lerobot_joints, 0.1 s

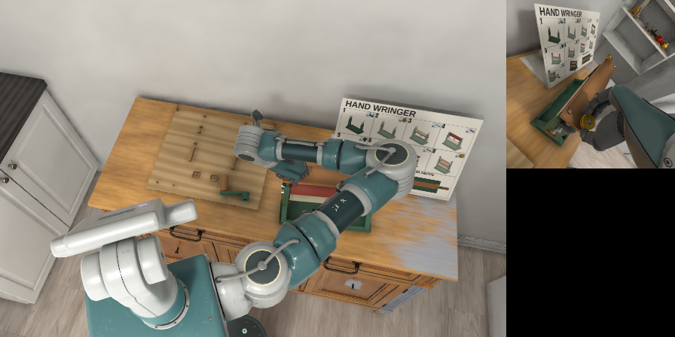R joints 90 71 -107 124 67 -111 159, 373 -349 259, 0 0 -100, -27 -96 0, 23, tips 15 27 124, 24 65 125, 5 65 125, -10 43 56, -22 42 51. Torso joints 885. Base. Camera -107 -113 1256, 47 -13 -88, -30 -95 -2
{"j1.pos": 90.0, "j2.pos": 71.2, "j3.pos": -107.0, "j4.pos": 124.3, "j5.pos": 67.2, "j6.pos": -110.7, "j7.pos": 159.0, "grip.pos": 24, "thumb_x.pos": 14.6, "thumb_y.pos": 26.9, "thumb_z.pos": 124.1, "index_x.pos": 24.2, "index_y.pos": 64.9, "index_z.pos": 125.0, "middle_x.pos": 5.4, "middle_y.pos": 64.9, "middle_z.pos": 125.1, "ring_x.pos": -9.8, "ring_y.pos": 43.0, "ring_z.pos": 55.6, "little_x.pos": -21.7, "little_y.pos": 41.5, "little_z.pos": 51.2, "t1.pos": 884.6, "forward.pos": 0.0, "left.pos": 0.0, "turn_left.pos": 0.0}

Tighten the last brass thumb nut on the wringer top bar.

{"j1.pos": 90.4, "j2.pos": 72.6, "j3.pos": -107.6, "j4.pos": 126.3, "j5.pos": 63.5, "j6.pos": -109.6, "j7.pos": 152.7, "grip.pos": 27, "thumb_x.pos": 14.7, "thumb_y.pos": 26.6, "thumb_z.pos": 124.0, "index_x.pos": 24.0, "index_y.pos": 66.1, "index_z.pos": 125.1, "middle_x.pos": 5.4, "middle_y.pos": 66.2, "middle_z.pos": 125.1, "ring_x.pos": -9.9, "ring_y.pos": 43.3, "ring_z.pos": 55.2, "little_x.pos": -21.2, "little_y.pos": 41.1, "little_z.pos": 51.6, "t1.pos": 884.6, "forward.pos": 0.0, "left.pos": -0.1, "turn_left.pos": 0.0}
